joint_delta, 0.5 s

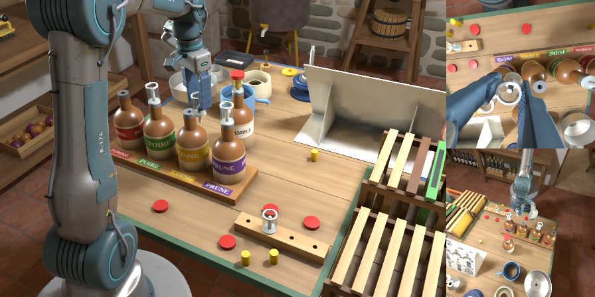R joints 15 13 101 0 67 34, 502 -124 279, -1 0 -100, 75 66 -1, 35. Torso joints 89. Base. Camera -410 -293 829, 79 9 -61, 8 -100 -4

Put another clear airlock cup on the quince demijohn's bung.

R454581364505551494490 B500500500
